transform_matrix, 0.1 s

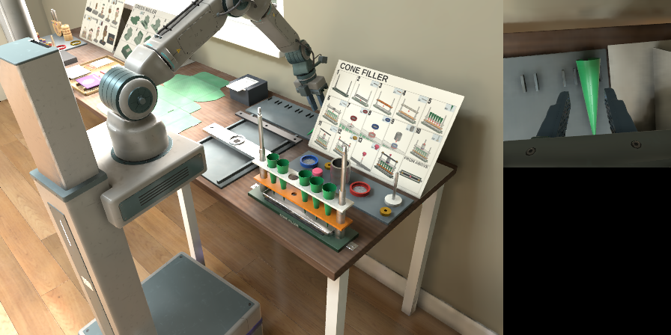R 714 -130 78, 21 -27 -94, -13 -96 24, 39. Base. Camera -470 -913 832, 59 57 -58, 66 -75 -7
matrix: 0.969 -0.131 0.210 0.714 -0.073 -0.961 -0.266 -0.130 0.237 0.242 -0.941 0.078; gripper: 0.039
base: 0.000 0.000 0.000

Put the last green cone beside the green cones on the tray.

matrix: 0.968 -0.132 0.214 0.727 -0.072 -0.961 -0.266 -0.136 0.241 0.242 -0.940 0.066
